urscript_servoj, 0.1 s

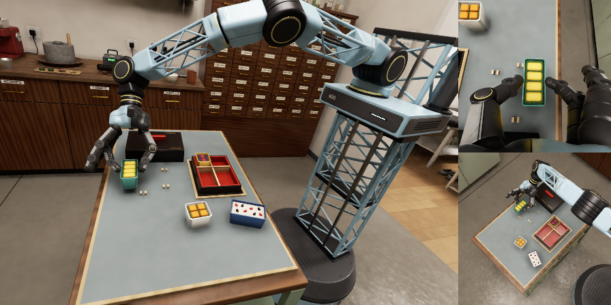R joints -1 76 -34 57 77 76 -39, 946 -44 78, 13 60 -79, 98 -17 3, 40, tips 0 -34 176, 30 98 175, 0 30 178, -30 100 174. Torso joints 650. Camera 1006 585 497, -46 -74 -49, -88 44 16
servoj([-0.0225, 1.3204, -0.5957, 1.0008, 1.3388, 1.3185, -0.6765])
rq_move(188)
set_thumb([0.000, -0.034, 0.176])
set_index([0.030, 0.098, 0.175])
set_middle([0.000, 0.030, 0.178])
set_ring([-0.030, 0.100, 0.174])
set_torso([0.650])

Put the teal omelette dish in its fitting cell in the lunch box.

servoj([-0.0774, 1.2226, -0.6027, 1.2141, 1.3434, 1.2945, -0.7775])
rq_move(212)
set_thumb([0.000, -0.024, 0.173])
set_index([0.030, 0.094, 0.176])
set_middle([0.000, 0.015, 0.174])
set_ring([-0.030, 0.097, 0.175])
